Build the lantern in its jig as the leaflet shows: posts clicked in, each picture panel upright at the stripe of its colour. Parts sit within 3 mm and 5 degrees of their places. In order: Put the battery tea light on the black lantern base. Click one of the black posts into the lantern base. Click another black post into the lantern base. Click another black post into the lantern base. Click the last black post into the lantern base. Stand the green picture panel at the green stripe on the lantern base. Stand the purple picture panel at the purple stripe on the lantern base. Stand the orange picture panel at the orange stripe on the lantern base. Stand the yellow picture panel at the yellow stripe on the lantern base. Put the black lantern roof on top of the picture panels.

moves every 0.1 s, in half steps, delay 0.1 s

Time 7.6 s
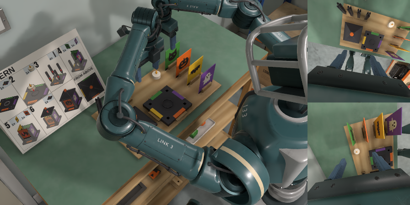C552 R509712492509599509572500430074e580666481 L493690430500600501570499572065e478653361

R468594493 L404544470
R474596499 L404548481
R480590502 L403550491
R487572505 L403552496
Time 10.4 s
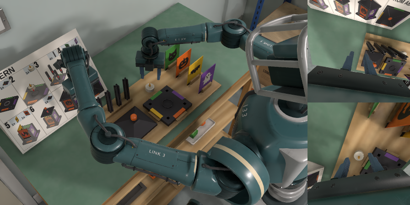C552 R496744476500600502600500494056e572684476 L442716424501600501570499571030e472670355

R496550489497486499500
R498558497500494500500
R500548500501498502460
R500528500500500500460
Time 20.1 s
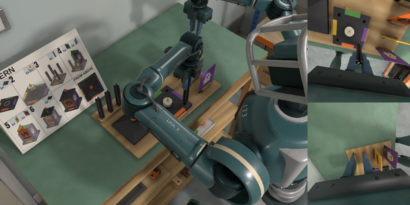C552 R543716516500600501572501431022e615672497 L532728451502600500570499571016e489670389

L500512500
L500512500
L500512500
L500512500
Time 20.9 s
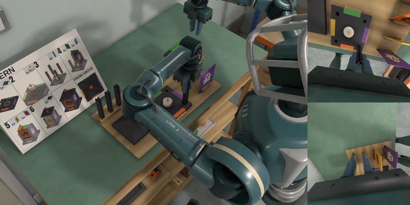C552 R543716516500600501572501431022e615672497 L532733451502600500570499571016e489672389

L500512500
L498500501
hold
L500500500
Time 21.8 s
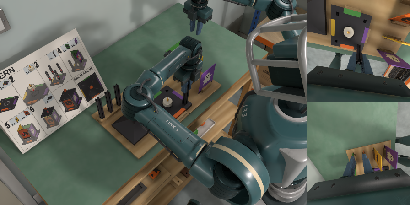C552 R543716516500600501572501431022e615672497 L532733451502600500570499571017e489672389

L500500500500502500508
L500484500500500500500
L500458500
L486436499
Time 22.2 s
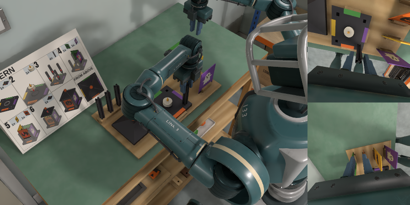C552 R543716516500600501572501431022e615672497 L532730451502600500571499571030e489672389

L463426500
L434444501500498500500
L408476500
L393498499
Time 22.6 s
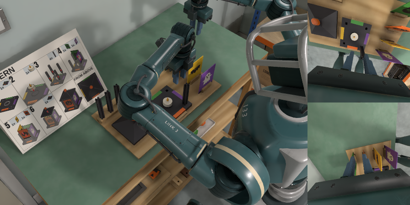C552 R543716516500600501572501431022e615672497 L522718451501600500570499571030e487666386

L392504500
L392504500
L392504500501500502500
L392504500
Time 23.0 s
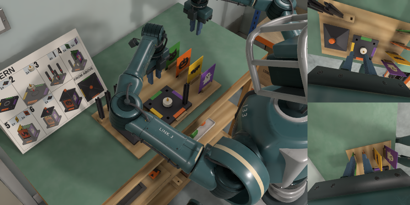C552 R543716516500600501572501431022e615672497 L498718451502600500570499571030e482668379

L392504500
L393504499
L396502500
L418510501
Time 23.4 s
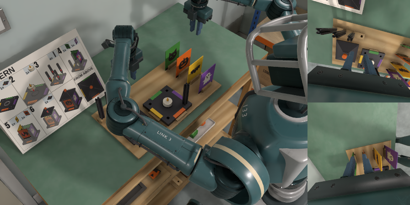C552 R543716516500600501572501431022e615672497 L475719451502600500570499571030e480670376

L445522501
L473524501
hold
L500502500
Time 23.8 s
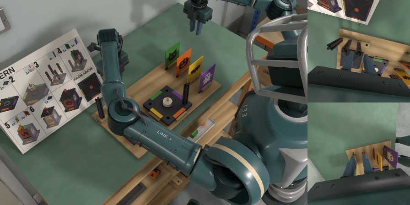C552 R543716516500600501572501431022e615672497 L465723451501600501570499571030e480673377

hold
hold
L500514500
L500536500
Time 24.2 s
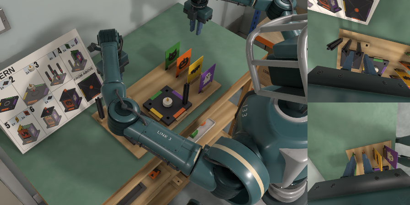C552 R543716516500600501572501431022e615672497 L465723451501600501570499571030e480673377

L500550500
L500548500500502500470
L500532500
L500516500
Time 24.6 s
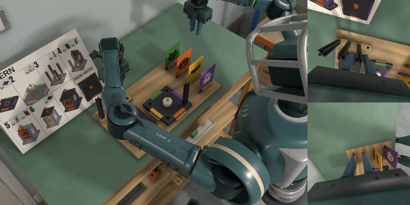C552 R543716516500600501572501431022e615672497 L465733451501600500571499571025e479677377

hold
hold
L500498500
L500476500
L504450500
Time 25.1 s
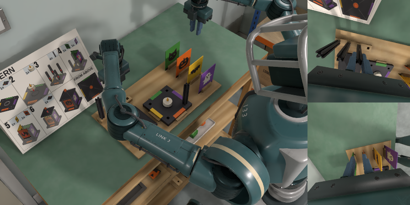C552 R543716516500600501572501431022e615672497 L465733451501600501571499571016e479678377

L527436491
L554442481
L578464471e487470469
L594486467
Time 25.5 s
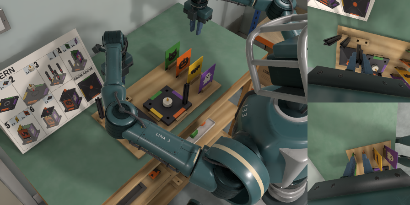C552 R543716516500600501572501431022e615672497 L471722449501600501571499571016e478672374

L599498464
L599500464
L602502465
L600502466
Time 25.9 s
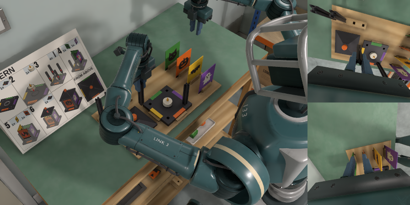C552 R543716516500600501572501431022e615672497 L491720442500600501571499571016e476669368

L596512466
L584524470
L556536482e502506508
L526542492
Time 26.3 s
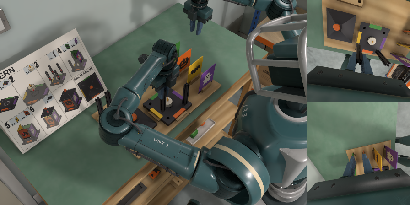C552 R543716516500600501572501431022e615672497 L511722435501600500571499571016e476669368

L508528498
hold
hold
L500500500
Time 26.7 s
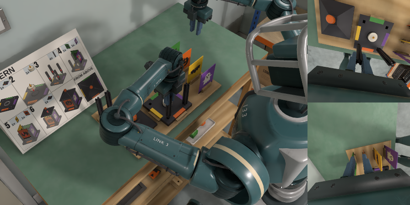C552 R543716516500600501572501431022e615672497 L515728433501600500571499571016e476671369

L498504501
L498510501
L499512503
L501512502
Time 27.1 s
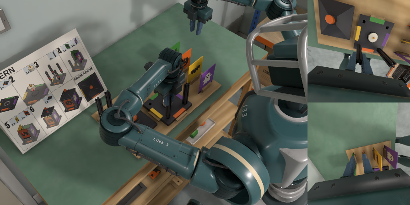C552 R543716516500600501572501431022e615672497 L515729434501600500571499571016e476671369

L500512500
L500512500
L500512500
L500512500
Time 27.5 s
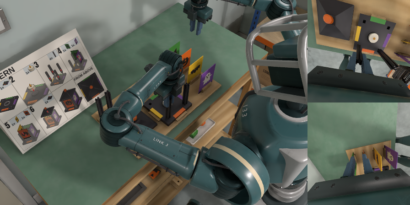C552 R543716516500600501572501431022e615672497 L515732434501600500571499571016e476672369

L500512500
L501514502
hold
L500500500
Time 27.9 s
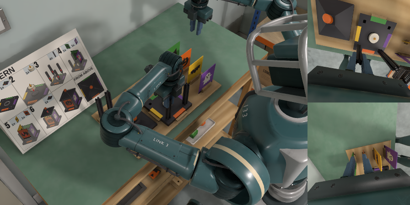C552 R543716516500600501572501431022e615672497 L515733434501600500571499571016e476673369

hold
hold
hold
hold
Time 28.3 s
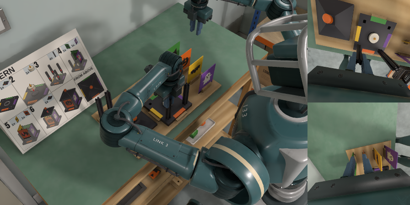C552 R543716516500600501572501431022e615672497 L515733434501600500571499571016e476673369

hold
L501500502500500500514
L501500502500500500508
hold
hold
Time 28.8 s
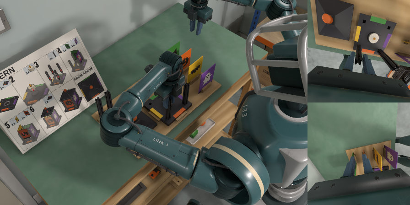C552 R543716516500600501572501431022e615672497 L515733434501600500571499571024e476673369

L499490498500500500506
L499464498
L489440501
L466428505
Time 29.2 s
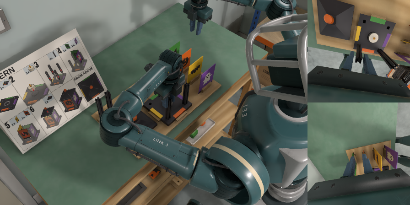C552 R543716516500600501572501431022e615672497 L515729434501600500571499571030e476671369

L439440510
L411470514
L395494518
L389504520
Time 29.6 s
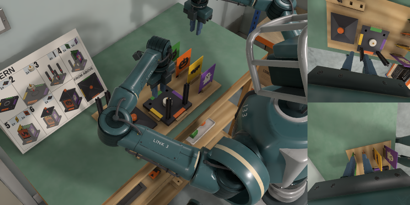C552 R543716516500600501572501431022e615672497 L502718436501600500571499571030e475667365

L388506518
L390506517
L391506519
L394504519
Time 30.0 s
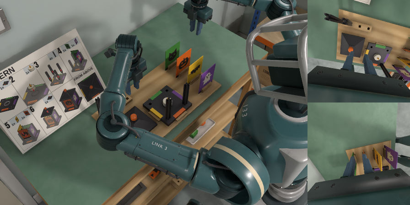C552 R543716516500600501572501431022e615672497 L478718439502600500571499571030e474670364

L403510516
L433522511
L463526507
L487516505
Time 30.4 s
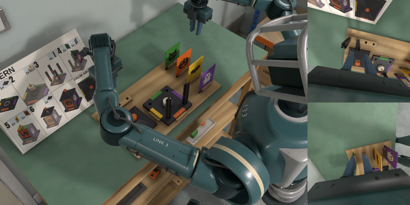C552 R543716516500600501572501431022e615672497 L459721443502600500571499571030e476672370

L497504502
hold
hold
L500522500
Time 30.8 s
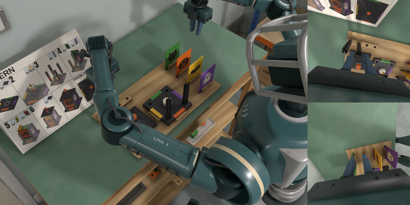C552 R543716516500600501572501431022e615672497 L457723443501600500571499571030e476673370

L500544500500498500500
L500552500
L498544501502500499470
L500528500
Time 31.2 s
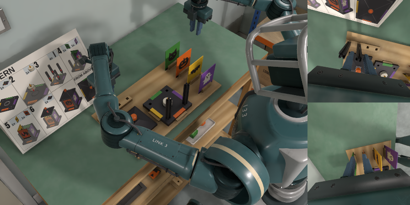C552 R543716516500600501572501431022e615672497 L457731443501600500570499571030e476677370

L500510500501500502500
hold
hold
hold
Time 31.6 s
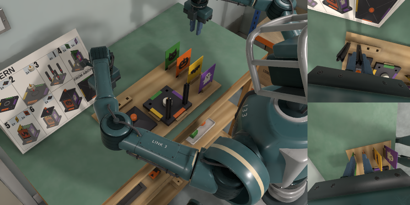C552 R543716516500600501572501431022e615672497 L457734443500600501570499571016e475678370

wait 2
L500474500
L504450502e504468507
L528438512
L553442525
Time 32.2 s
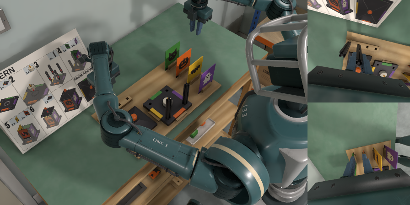C552 R543716516500600501572501431022e615672497 L457727444501600501570499571016e476675370

L577464534
L589488539
L595500540
L596500542
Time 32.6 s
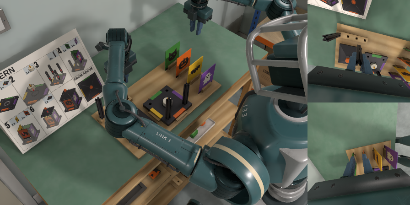C552 R543716516500600501572501431022e615672497 L474721451500600501570499571016e479671374

L596500542
L596500542
L594500543
L593500541
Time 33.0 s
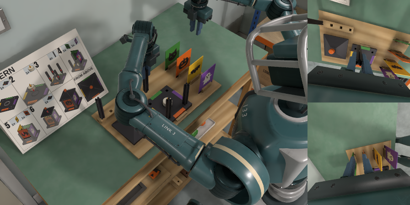C552 R543716516500600501572501431022e615672497 L495721460500600501570499571016e485670384

L589510539
L580524535
L551538524
L522540510
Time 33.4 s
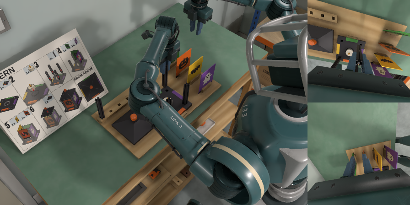C552 R543716516500600501572501431022e615672497 L513724468501600501570499571016e494671394

L505526501
hold
hold
hold
L498502501
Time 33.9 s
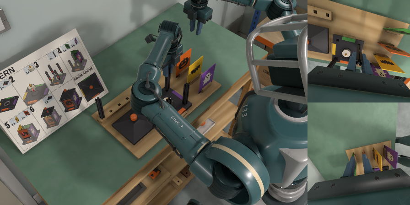C552 R543716516500600501572501431022e615672497 L515729469501600501570499571016e495674395

L498506501
L500510500
L500510500
L500510500
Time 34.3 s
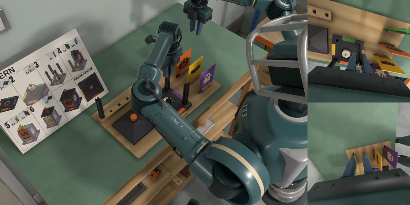C552 R543716516500600501572501431022e615672497 L514730469501600501570499571016e495675396

L500512500
L500512500
L499510498
L500510500
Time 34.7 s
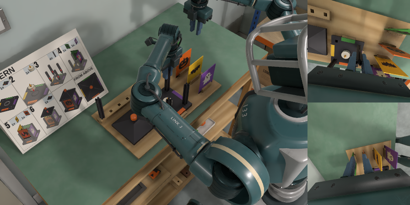C552 R543716516500600501572501431022e615672497 L514732469501600501570499571016e495676396

L500510500
L502510499
hold
hold
L500500500
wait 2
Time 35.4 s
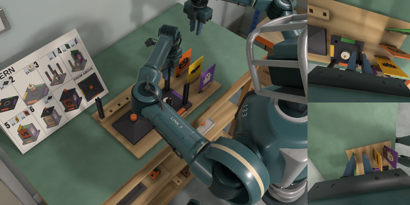C552 R543716516500600501572501431022e615672497 L514733469501600501570499571016e495676396

hold
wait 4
L500500500500500500515
L500500500500500500508
hold
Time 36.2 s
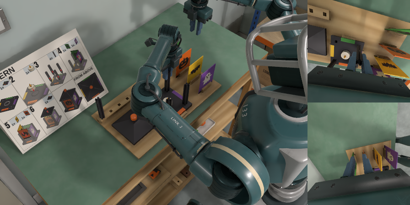C552 R543716516500600501572501431022e615672497 L514733469501600501570499571017e495676396

hold
L500494500500500500506
L500476500
L496454498
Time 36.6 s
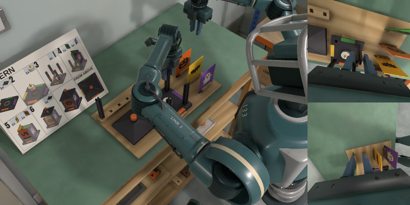C552 R543716516500600501572501431022e615672497 L514732469501600501570499571030e495676396

L486434492
L467428482
L441454469
L418484457
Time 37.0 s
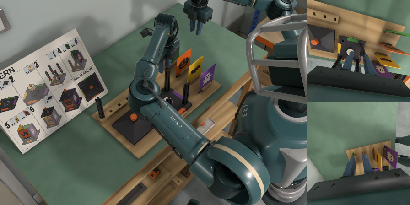C552 R543716516500600501572501431022e615672497 L509719466501600501570499571030e493670393

L407498454500500500500
L406502452
L409504453
L409502453
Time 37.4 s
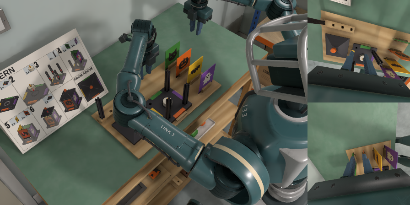C552 R543716516500600501572501431022e615672497 L490718456501600501570499571030e484670382

L409502453
L406502452
L408504451
L409504453
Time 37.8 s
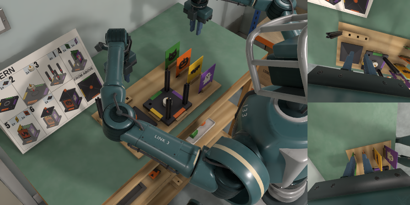C552 R543716516500600501572501431022e615672497 L470719446501600501570499571030e477671372

L410502455
L418504457
L443516468498500501500
L467524482
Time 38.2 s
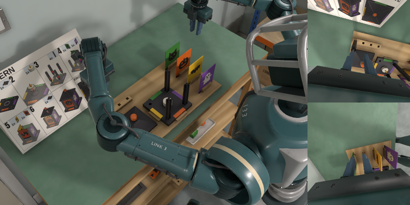C552 R543716516500600501572501431022e615672497 L452720436501600501570499571030e474672365

L485518495
hold
hold
L501504502
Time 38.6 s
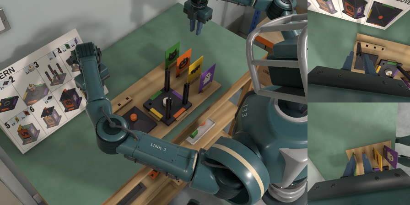C552 R543716516500600501572501431022e615672497 L449723435500600501570499571030e474674364

L501524502
L500546500
L500552500
L502546499500500500470
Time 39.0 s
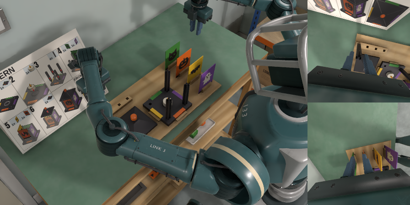C552 R543716516500600501572501431022e615672497 L449729435500600500570499571030e473676364

L502528499
L500512500
hold
hold
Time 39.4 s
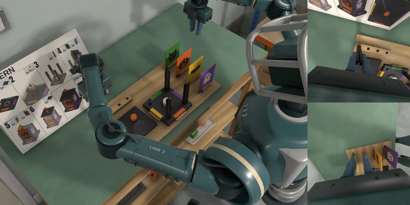C552 R543716516500600501572501431022e615672497 L449734435500600500570499571016e473679364

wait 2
L500476500
L504450502
L527436510
L551442517499500498500
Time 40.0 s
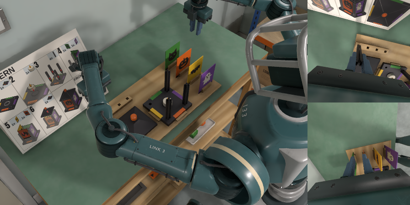C552 R543716516500600501572501431022e615672497 L449729435500600501571499571016e473677364

L576464524e507474512
L591486531
L597500532
L597500532
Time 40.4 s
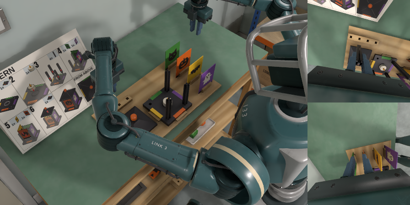C552 R543716516500600501572501431022e615672497 L464721440501600500571500571016e475672366

L597500532
L597502532
L591512531
L579524526
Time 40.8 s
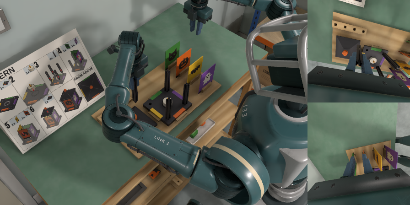C552 R543716516500600501572501431022e615672497 L485721447501600500571500571016e478671372

L551536517
L523540508
L505528501
hold
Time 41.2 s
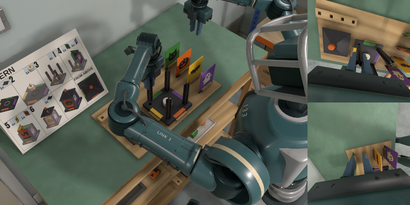C552 R543716516500600501572501431022e615672497 L497728451501600500570500571016e480674378

hold
hold
L500502500
L500506500
L500510500
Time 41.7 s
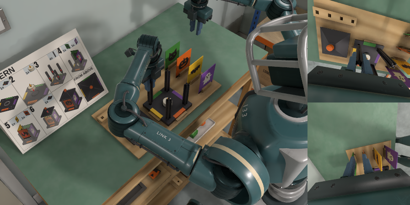C552 R543716516500600501572501431022e615672497 L497729451501600500570499571016e480675378

L500512500
L500512500
L500510500
L500510500
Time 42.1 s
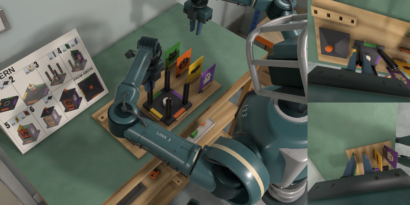C552 R543716516500600501572501431022e615672497 L497732451501600500570499571016e480676378

L500510500
L500512500
L500512500
L502512499
